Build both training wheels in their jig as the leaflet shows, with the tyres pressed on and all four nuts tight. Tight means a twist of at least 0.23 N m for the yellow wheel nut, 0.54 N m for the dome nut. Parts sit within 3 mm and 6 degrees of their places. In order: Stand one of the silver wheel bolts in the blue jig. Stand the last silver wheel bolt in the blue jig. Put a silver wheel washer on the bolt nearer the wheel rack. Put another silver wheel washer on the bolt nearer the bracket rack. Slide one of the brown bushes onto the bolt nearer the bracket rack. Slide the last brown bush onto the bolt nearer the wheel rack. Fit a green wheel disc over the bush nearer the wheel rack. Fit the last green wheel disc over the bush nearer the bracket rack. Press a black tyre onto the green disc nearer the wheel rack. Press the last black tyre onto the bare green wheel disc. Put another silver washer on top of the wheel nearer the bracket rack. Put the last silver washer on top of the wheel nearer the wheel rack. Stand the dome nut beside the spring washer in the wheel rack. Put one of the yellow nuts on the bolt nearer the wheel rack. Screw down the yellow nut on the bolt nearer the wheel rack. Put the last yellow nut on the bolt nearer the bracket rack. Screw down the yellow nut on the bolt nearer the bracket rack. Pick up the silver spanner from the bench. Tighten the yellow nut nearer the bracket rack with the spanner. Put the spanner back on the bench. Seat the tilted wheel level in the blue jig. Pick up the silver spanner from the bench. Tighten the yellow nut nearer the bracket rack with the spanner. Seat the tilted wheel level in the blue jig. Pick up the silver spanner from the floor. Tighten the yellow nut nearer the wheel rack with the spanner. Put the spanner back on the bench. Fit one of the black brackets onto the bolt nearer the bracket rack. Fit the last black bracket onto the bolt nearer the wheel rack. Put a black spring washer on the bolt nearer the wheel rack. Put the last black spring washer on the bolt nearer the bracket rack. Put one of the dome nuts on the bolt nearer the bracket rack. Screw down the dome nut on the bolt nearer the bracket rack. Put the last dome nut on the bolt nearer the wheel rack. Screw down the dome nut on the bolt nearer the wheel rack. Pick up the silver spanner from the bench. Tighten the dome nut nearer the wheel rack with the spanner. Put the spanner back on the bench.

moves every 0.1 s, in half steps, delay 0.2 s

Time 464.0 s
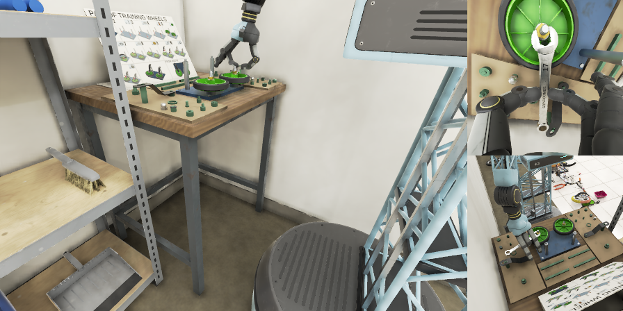C529 R510533513484599505406483529009t500481658i530595676m500514661r470606672e555370451

R500500490
hold
hold
hold
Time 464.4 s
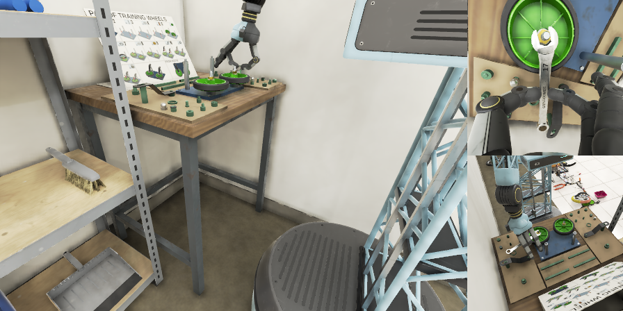C529 R510533511484599506406483529009t500481658i530595676m500514661r470606672e555370450

R511498496500514500500
R522498492500528498500
R527498489500536498500
R525498487500536500500
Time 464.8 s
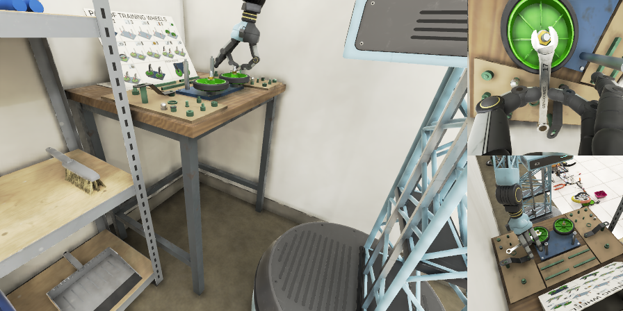C529 R511533511485599506408483535009t500481658i530595676m500514661r470606672e554369448

R526500485500536500500
R524498482500536500500
R522498480500536498500
R522498480500536498500
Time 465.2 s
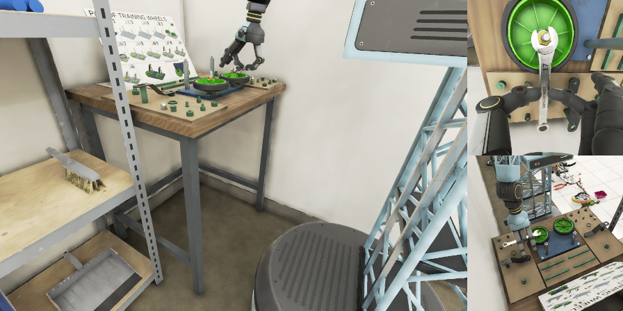C529 R516533508487599510420483558009t500481658i530595676m500514661r470606672e552366444

R520500480498536500500t500507497m500484490
R521500478498538500500
R519500477500536500500
R515498476500534498500
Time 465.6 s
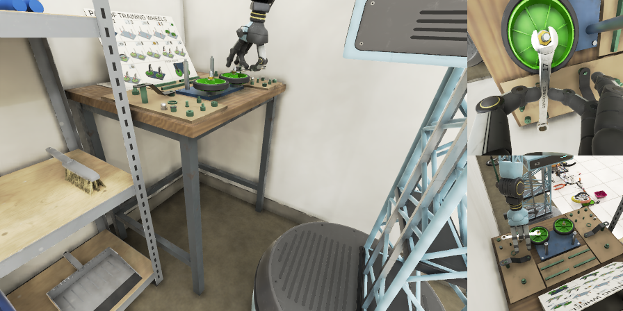C529 R521533504490599513438484577009t500481658i530595676m500514661r470606672e547364440

R509498484500522500500
hold
hold
hold
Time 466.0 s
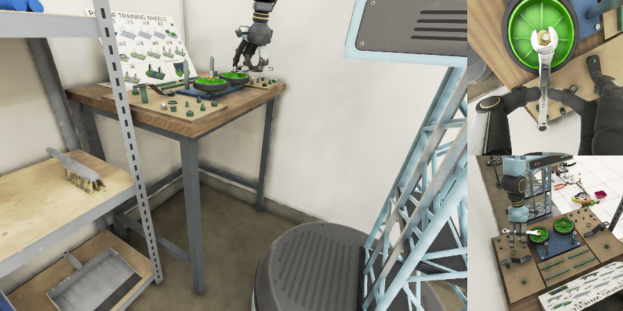C529 R524533501493599515454484587009t500481658i530595676m500514661r470606672e545363436

hold
R504498491496512497500
R510498482495526497500
R509498475495534497500
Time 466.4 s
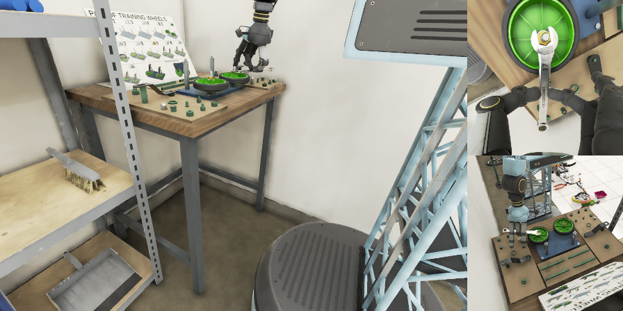C529 R524533501493599514454484588009t500481658i530595676m500514661r470606672e543363436

R509498473498534500500
R507500473500534500500
R507498473500532500500
R504498482498520500500
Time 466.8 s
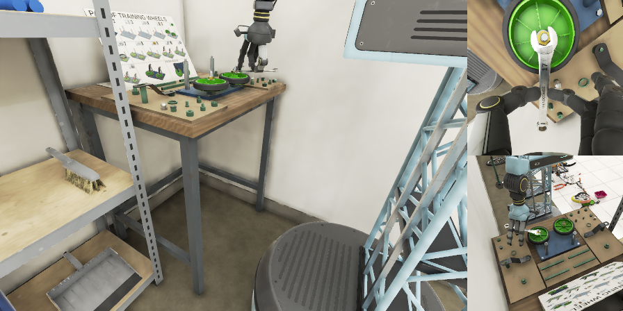C529 R526532496497599513476487596009t500481659i530595676m500513661r470606672e538363431

R502500492498508500500
hold
hold
R500498500
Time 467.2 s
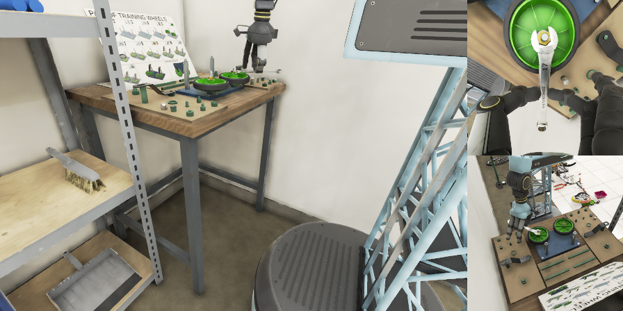C529 R527533493499599512489488599009t500481659i530595676m500513661r470606672e536363429

R501498494500506500500
R501498484500520500500
R501498476500530500500
R500498471500534498500t500509495m500486491
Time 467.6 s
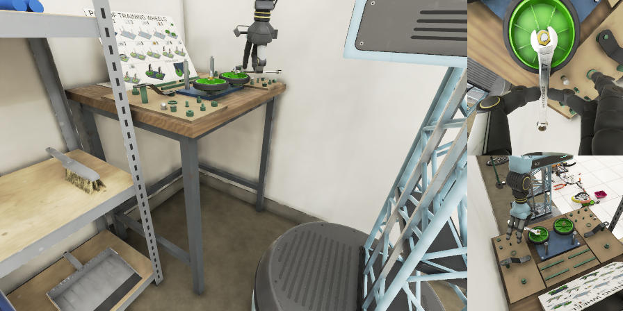C529 R527533492499599512491488599009t500481659i530595676m500513661r470606672e534362427

R499498473500534498500
R497498473500534500500
R498500479500528500500
R498500489
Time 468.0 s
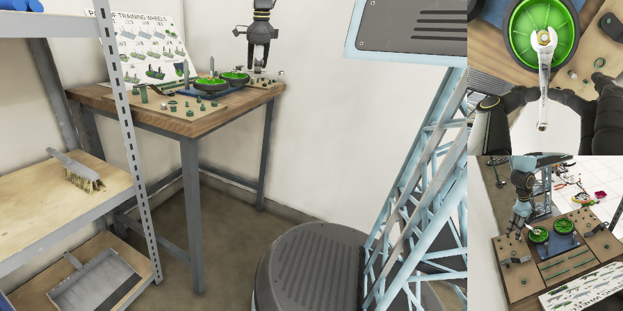C529 R527532487503599512515487598009t500481659i530595676m500513661r470606672e528363421

hold
hold
R500498492500510500500
R497498483500520500500
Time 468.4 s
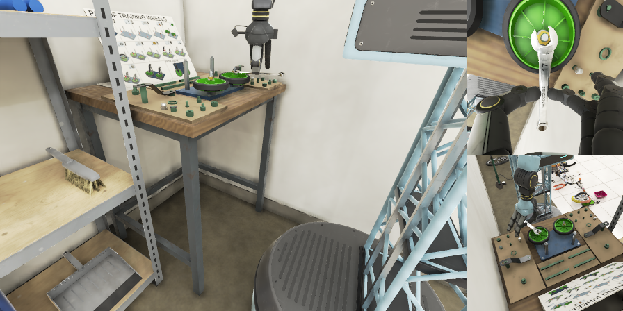C529 R527532485504599512524488596009t500481659i530595676m500513661r470606672e526363420

R494498480500524500500
R493498482500522500500
R496500489500514500500
R497500493
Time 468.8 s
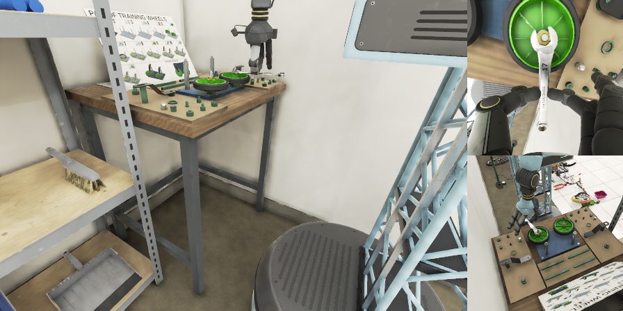C529 R526532482505599511536488592009t500481659i530595676m500513661r470606672e522364416

hold
R500498500500500500500
hold
R497498493498508502500
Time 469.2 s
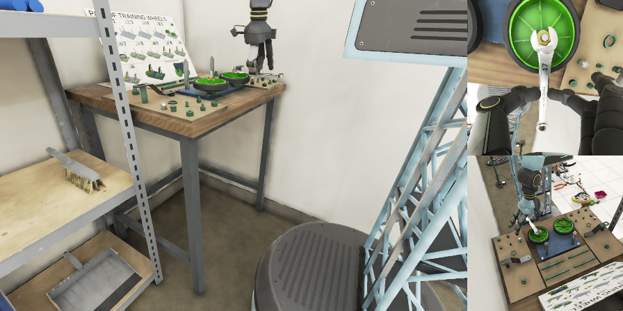C529 R526532481506599511540487591009t500481659i530595676m500514661r470606672e521364415

R495498487493520505500
R490498480493530507500
R486498477495534505500
R487498481498526502500
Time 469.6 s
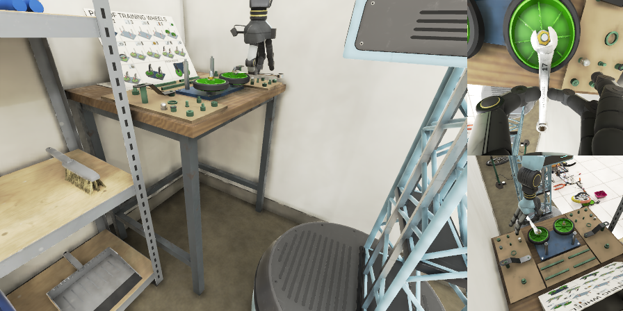C529 R525532479505600508549491587009t500481659i530595676m500513661r470606672e521364414

R492498490500514500500
R498500498
hold
hold
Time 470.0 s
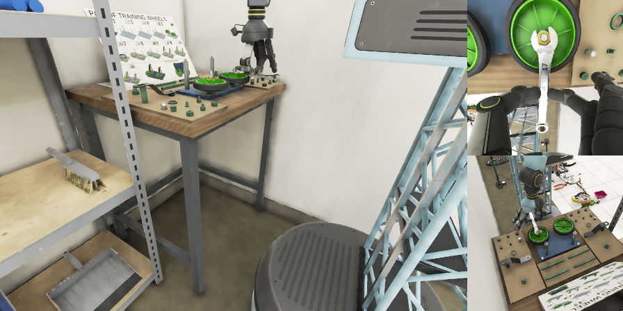C529 R523532476505600506562492578009t500481659i530595676m500513660r470606672e518365412

R494498491500512500500
R485498483500526500500
R480500478500534500500
R482500480500532500500
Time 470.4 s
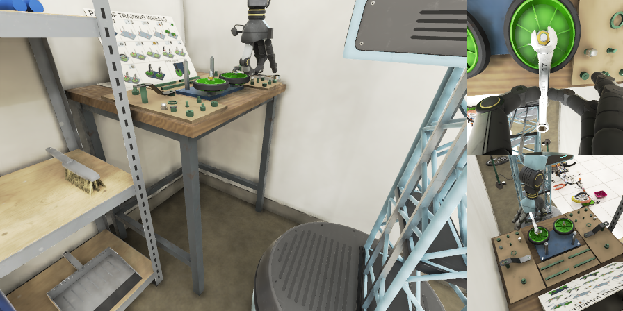C529 R522532475505600506566492575009t500481659i530595676m500513660r470606672e516365409

R488498487500522500500e478508477
hold
hold
hold
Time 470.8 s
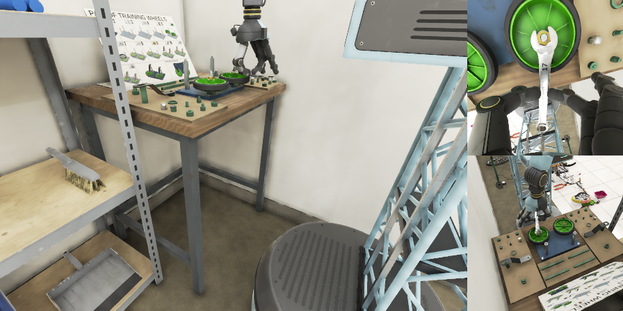C529 R519532472506600505579492561009t500481659i530595676m500513660r470606672e512367405

R491498492500512502500t500509494m500487492
R482498486500526502500
R477500483500534500500
R476500485500532500500
